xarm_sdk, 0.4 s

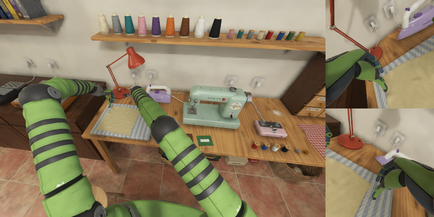R 750 275 101, 1 9 -100, 100 3 1, 35, tips 15 16 147, 23 66 143, 6 66 144. L 758 511 100, 1 0 -100, -100 5 -1, 36, tips 15 -15 146, 23 -66 144, 6 -66 144. Camera 56 14 787, 71 9 -70, 13 -99 0
right.set_servo_cartesian([749.8, 274.7, 100.8, 179.2, -4.9, 91.9])
right.set_gripper_position(250)
right.move_thumb(15.0, 16.2, 146.5)
right.move_index(23.5, 65.7, 143.2)
right.move_middle(6.0, 66.4, 143.5)
left.set_servo_cartesian([758.4, 510.8, 99.9, -179.3, 0.2, -93.1])
left.set_gripper_position(260)
left.move_thumb(15.1, -15.2, 146.5)
left.move_index(22.8, -66.3, 143.5)
left.move_middle(5.9, -66.2, 143.6)

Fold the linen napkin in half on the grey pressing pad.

right.set_servo_cartesian([757.9, 297.6, 76.8, 179.2, -5.8, 92.2])
right.set_gripper_position(259)
right.move_thumb(15.1, 15.6, 146.4)
right.move_index(22.8, 65.4, 143.3)
right.move_middle(6.0, 66.7, 143.6)
left.set_servo_cartesian([770.5, 510.3, 78.3, -178.9, 0.1, -93.5])
left.set_gripper_position(259)
left.move_thumb(15.3, -15.2, 146.4)
left.move_index(22.8, -66.5, 143.5)
left.move_middle(5.9, -66.3, 143.5)
